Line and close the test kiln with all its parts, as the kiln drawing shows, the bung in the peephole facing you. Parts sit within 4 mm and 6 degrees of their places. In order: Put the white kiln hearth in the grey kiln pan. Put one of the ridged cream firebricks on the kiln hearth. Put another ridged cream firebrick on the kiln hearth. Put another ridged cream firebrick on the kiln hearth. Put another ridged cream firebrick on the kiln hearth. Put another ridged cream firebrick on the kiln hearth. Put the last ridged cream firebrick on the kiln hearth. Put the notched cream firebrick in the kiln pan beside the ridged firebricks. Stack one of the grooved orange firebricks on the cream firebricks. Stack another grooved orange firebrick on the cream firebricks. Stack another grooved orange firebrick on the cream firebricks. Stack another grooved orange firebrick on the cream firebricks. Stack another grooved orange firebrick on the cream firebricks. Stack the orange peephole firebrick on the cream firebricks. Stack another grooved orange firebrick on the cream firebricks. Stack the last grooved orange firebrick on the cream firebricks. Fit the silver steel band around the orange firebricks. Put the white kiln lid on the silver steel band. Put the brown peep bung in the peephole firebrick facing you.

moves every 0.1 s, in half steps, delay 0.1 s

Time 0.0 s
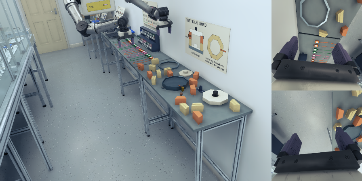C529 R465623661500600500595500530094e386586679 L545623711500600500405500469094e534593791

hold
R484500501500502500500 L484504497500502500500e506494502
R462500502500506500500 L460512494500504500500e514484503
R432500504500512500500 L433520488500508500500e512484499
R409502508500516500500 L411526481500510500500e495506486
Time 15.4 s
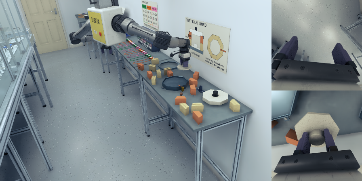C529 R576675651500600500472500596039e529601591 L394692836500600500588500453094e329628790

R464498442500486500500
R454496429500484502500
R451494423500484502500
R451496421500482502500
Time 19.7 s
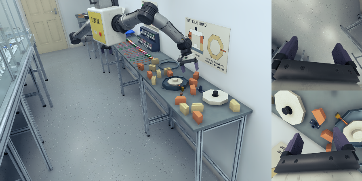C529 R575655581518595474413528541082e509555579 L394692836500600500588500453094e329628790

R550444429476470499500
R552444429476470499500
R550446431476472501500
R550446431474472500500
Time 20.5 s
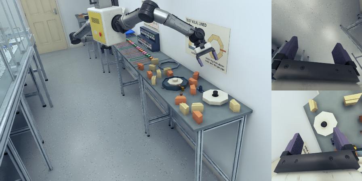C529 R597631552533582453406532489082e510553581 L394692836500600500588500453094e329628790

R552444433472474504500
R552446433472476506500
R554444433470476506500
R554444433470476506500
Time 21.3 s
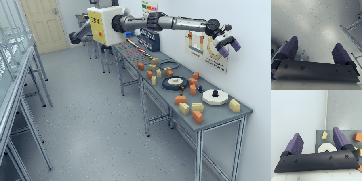C529 R618608524545563437414510449082e521571582 L394692836500600500588500453094e329628790

R515488491492494500500e508542500
R516486493492494500500e512554503
R509490485494498502500e516566507
R500494474494500502500e519566515
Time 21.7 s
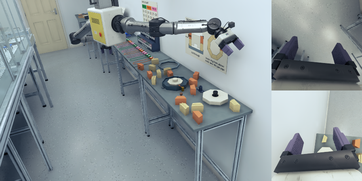C529 R620606522547560435416507446082e522579583 L394692836500600500588500453094e329628790

R501494478494498500500e523556519
R509496487494498502500e530544532
R515496489492496504500e536518534
R517496487492496502500e538500534
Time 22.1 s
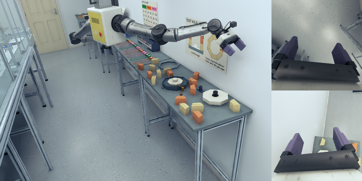C529 R621605518547558434417504444082e527590587 L394692836500600500588500453094e329628790

R513494485492496502500
hold
hold
hold
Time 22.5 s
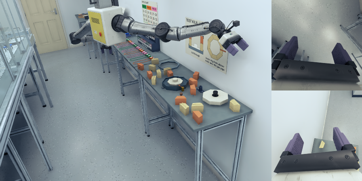C529 R623604516548556433419500442082e534589593 L394692836500600500588500453094e329628790

hold
L500502500
R500504500e502504500 L500506500e500506500
R500514500e502512500 L500514500e500514500
R500524500e500522500 L500522500e498524500
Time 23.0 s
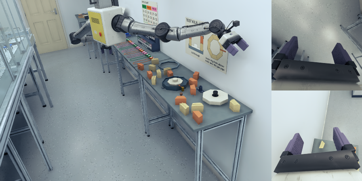C529 R623605516548556432418500442082e534589593 L394692836500600500588500453094e329628790

R500530500e500530500 L500530500e498532500
R500538500e500540500 L500538500e498538500
R500546500e500544500 L500546500e500544498
R500554500e498548500 L500552500e502546498
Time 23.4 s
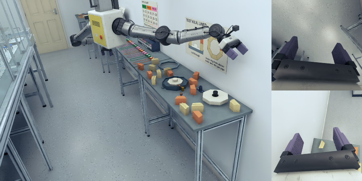C529 R623611516548556432418500442082e534596593 L394699836500600500588500453094e329635790

R500550500e498546498 L500550500e502544498
R500544500e500542500 L500544500e500540500
R500540500e500540500 L500540500e500540500
R500538500e500538500 L500538500e498540500
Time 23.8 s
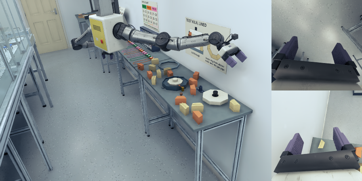C529 R623622516548556432419500442082e533605593 L394709836500600500588500453094e329644790

R500538500e500540500 L500538500e498540500
R500542500e500542500 L500542500e500542500
R500542502e500542500 L500540500e500542498
R500538500e500540500 L500538500e500538498
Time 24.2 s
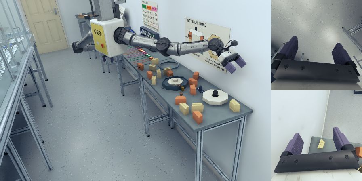C529 R623631516548556433419500442082e533614593 L394718836500600500588500453094e329653790

R500538500e500538500 L500538500e498536500
R500538500e500538500 L500540500e498538500
R500538500e500540500 L500538500e498540500
R500542500e500542500 L500542500e500542500
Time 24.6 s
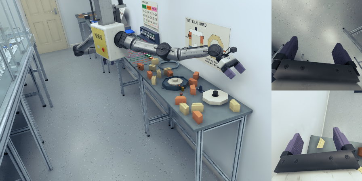C529 R623639516548556432418500442082e533623593 L394726836500600500588500453094e329661790

R500542500e500542500 L500542500e500542500
R500542500e500542500 L500542500e500542498
R500540500e500540500 L500540500e500540500
R500540500e500538500 L500538500e498538500
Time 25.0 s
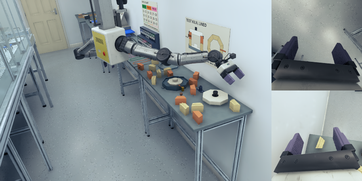C529 R623648516548556432418500442082e533632593 L394735836500600500588500453094e329670790

R500540500e500540500 L500540500e498540500
R500542500e500542500 L500542500e498542500
R500544500e500544500 L500544500e500544500
R500542500e500542500 L500540500e500542500
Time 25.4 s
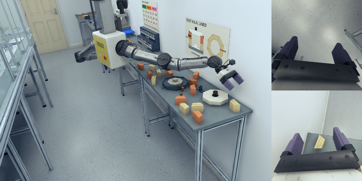C529 R623657516548556433419500442082e533640593 L394744836500600500588500453094e329679790

R500540500e500542500 L500540500e500542498
R500538500e500540500 L500540500e500540500
R500540500e500540500 L500540500e500540500
R500540500e500540500 L500540500e498540500
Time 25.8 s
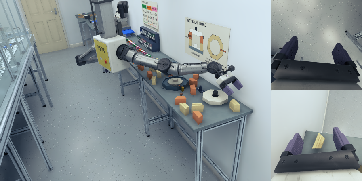C529 R623665516548556432419500442082e534649593 L394753836500600500588500453094e329688790

R500538500e500540500 L500538500e498540500
R500534500e500538500 L500534500e498538500
R500526500e502532500 L500526500e498532500
R500516500e500520500 L500516500e498520500
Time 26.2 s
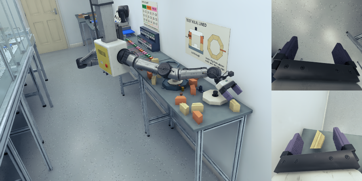C529 R623674516548556432418500442082e534658593 L394761836500600500588500453094e329697790

R500508500e500508500 L500508500
hold
hold
hold
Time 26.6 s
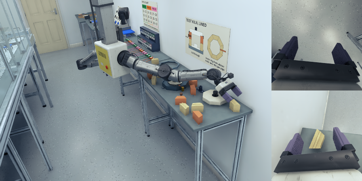C529 R623676516548556432418500442082e534660593 L394763836500600500588500453094e329699790

hold
R498516498500500500510
R498532498
R496542496
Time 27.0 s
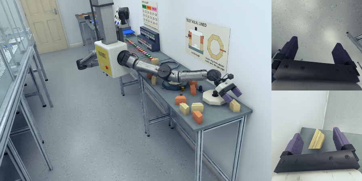C529 R623678516548556432419500442082e533661593 L394763836500600500588500453094e329699790

R496546496
R496538498
R498528498500500502496
R498516498
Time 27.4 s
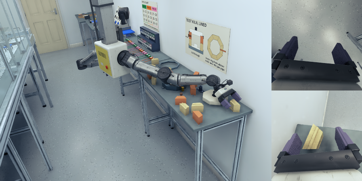C529 R622686515548556432418500442092e532665592 L394763836500600500588500453094e329699790

R500508502500500500500
hold
hold
R500502500
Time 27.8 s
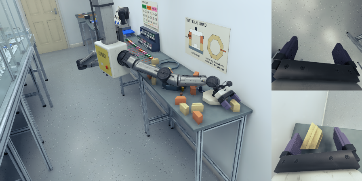C529 R622688515548556432418500442084e532665592 L394763836500600500588500453094e329699790

R500502500500500500460
R500500500500500500460
R500500500500500500460
R500500500500500500460
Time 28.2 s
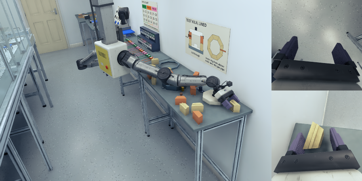C529 R622688515548556432418500442062e532666592 L394763836500600500588500453094e329699790

R500500500500500500465
hold
hold
hold
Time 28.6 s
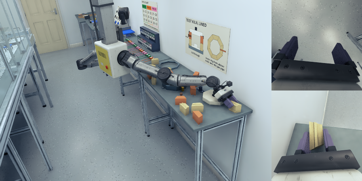C529 R622688515548556432418500442032e532665592 L394763836500600500588500453094e329699790

hold
hold
R500492500
R500476504
R498464504
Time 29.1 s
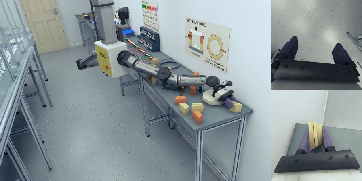C529 R622687515548556432418500442031e532665592 L394763836500600500588500453094e329699790

R498466502
R498476500
hold
hold
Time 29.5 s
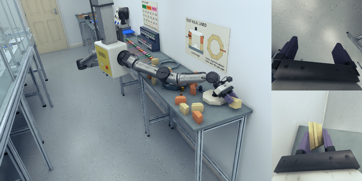C529 R621681516548556432418500442031e530663590 L394763836500600500588500453094e329699790

hold
hold
R500500500
R500496500 L500496500
R500486500e498490498 L500488500e500488500
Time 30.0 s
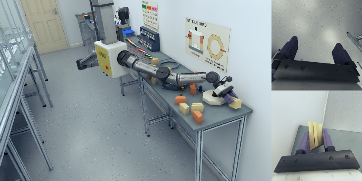C529 R621681516548556432418500442031e530663590 L394763836500600500588500453094e329699790

R500478500e498478498 L500478500e500478500
R500470500e500468500 L502470500e500468500
R500464500e500462500 L502464500e500462500
R500454500e500456500 L500456500e500456500
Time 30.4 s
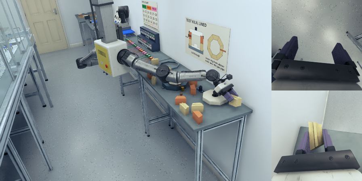C529 R621675516548556432418500442031e530657589 L394758836500600500588500453094e329693790

R500448500e502454500 L500450500e498454500
R500444500e502452502 L500446498e496452500
R500452500e502454500 L500452500e498456500
R500456500e500456500 L500456500e500458500
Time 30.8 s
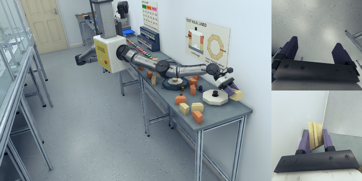C529 R621666516548556432418500442031e530650589 L394748836500600500588500453094e329685790

R500460500e500458500 L500458500e500458500
R500458500e500456500 L500458500e500458500
R500456500e502456500 L500458500e500458500
R500456500e500458500 L500460500e500458500
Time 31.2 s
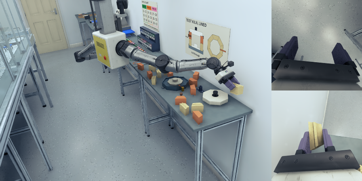C529 R621655516548556432418500442031e530638589 L394738836500600500588500453094e329674790

R500458500e500458500 L500458500e500458500
R500460500e500458500 L500458500e500458500
R500456500e502456500 L500456500e500456500
R500454500e502454500 L502456500e500456500
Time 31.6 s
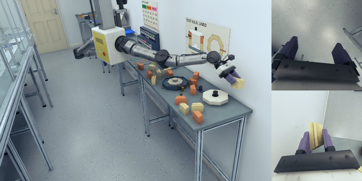C529 R621646516548556432418500442031e530629589 L394728836500600500588500453094e329665790

R500452500e502454500 L500454500e500454500
R500454500e500454500 L500454500e498454500
R500456500e502454500 L500456500e498456500
R500458500e500456500 L500460500e500458500
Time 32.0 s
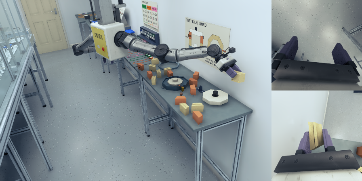C529 R621637516548556432418500442031e530621589 L394720836500600500588500453094e329657790

R500456500e500456500 L500456500e500456500
R500456500e500456500 L500456498e500456500
R500454500e502456500 L500456498e500456500
R500454500e502456500 L500456500e500456500
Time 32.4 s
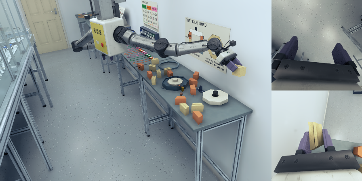C529 R621628516548556432418500442031e530612589 L394710836500600500588500453094e329648790

R500454500e502454500 L500454500e500456500
R500458500e500456500 L500456500e500456500
R500456498e500454500 L500456500e500456500
R500458500e500456500 L500458500e500456500
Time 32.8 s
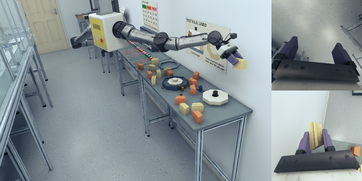C529 R621619516548556432418500442031e530603589 L394701836500600500588500453094e329638790

R500462500e500458500 L502464500e502458500
R500472500e500464500 L500474500e502464500
R500482500e500476500 L500482500e500478500
R500492500e500490500 L500490500e500490500
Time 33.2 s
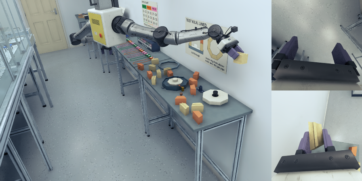C529 R621611516548556432418500442031e530594589 L394693836500600500588500453094e329629790

hold
hold
hold
R496502504
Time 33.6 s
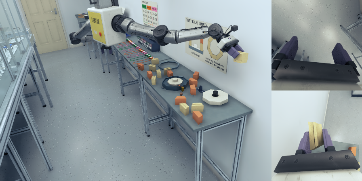C529 R621610516548556432418500442031e530593589 L394692836500600500588500453094e329628790

R493504512
R493506516500498500500e475508476
R495506516
R495506516500498500500
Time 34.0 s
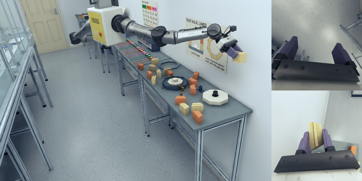C529 R620611518548556432419500442031e525593586 L394692836500600500588500453094e329628790

R493506516500498500500
R489510521502496502500
R480518535502494502500
R471524544500494500500
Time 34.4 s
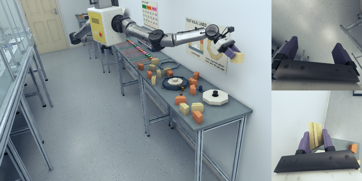C529 R619612522549556434420500440031e521598583 L394692836500600500588500453094e329628790

R465530552500494500500
R462534566500492500500
R457540578502490502500
R453544581502490502500
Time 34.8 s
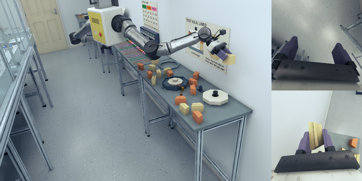C529 R610619535553557437424500435031e508619582 L394692836500600500588500453094e329628790

R455546583502490500500
R457548584502490500500
R459550588502488502500e449562517
R456552591500488502500
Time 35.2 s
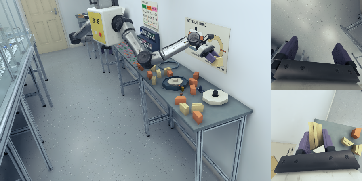C529 R601628551557558441428500431031e499630584 L394692836500600500588500453094e329628790

R454554593500490500500
R454554589502490500500
R457552588502488500500
R457548588502488500500e450542527
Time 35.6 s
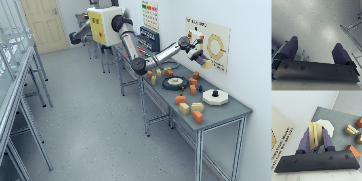C529 R591638569560558445433500426031e487641587 L394692837500600500588500453094e329628790

R456548589500488500500e452542529
R458548592500488500500e454536527
R458550592500488500500e456534527
R458548590502488500500e456532529
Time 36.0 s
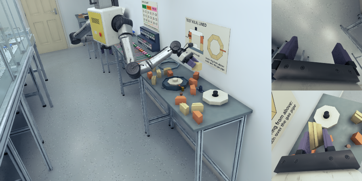C529 R580649590565557451440499420031e474651594 L394692836500600500588500453094e329628790

R458548592502488500500e458530531
R458546592500488498500e460528534
R461546588500490498500e460528534
R459548588500490500500e460526536
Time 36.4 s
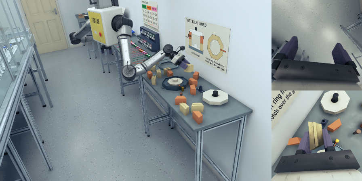C529 R572658606569557456446500416031e467656599 L394692836500600500588500453094e329628790

R457548586498488500500e458524537
R459544576498490498500
R466540564500492498500
R477536547500494500500
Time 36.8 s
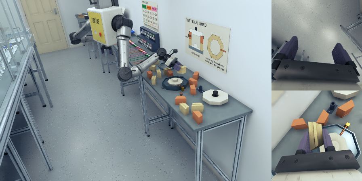C529 R563668624573556460453499412031e458661607 L394692836500600500588500453094e329628790

R486530531500496500500
R493516516
hold
hold
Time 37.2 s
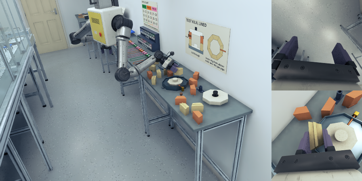C529 R559674632574556463455500411031e454663611 L394692836500600500588500453094e329628790

hold
hold
R500518498
R498534496
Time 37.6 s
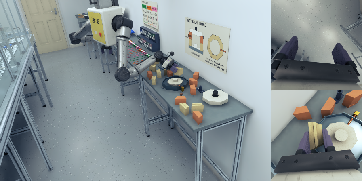C529 R559674632574556463455500411031e454663611 L394692836500600500588500453094e329628790

R498534498
R498526500
R500520500e489504509
R498518498
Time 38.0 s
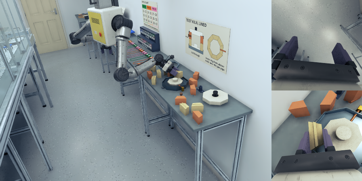C529 R559681631574556463455500411031e452663612 L394692836500600500588500453094e329628790

R498510498
hold
hold
R500502500500500500514
R500502500500500500512
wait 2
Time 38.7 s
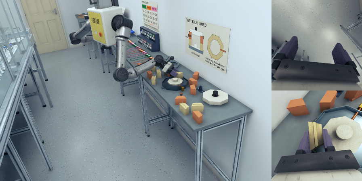C529 R559683631574556463455500411031e451664613 L394692836500600500588500453094e329628790

hold
hold
hold
hold
R500486498
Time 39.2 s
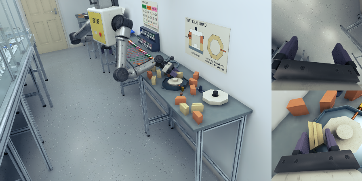C529 R559683631574556463455500411043e451664613 L394692836500600500588500453094e329628790

R498462496
R496448502498496506500
R493452516497492516500
R488468527496488526500
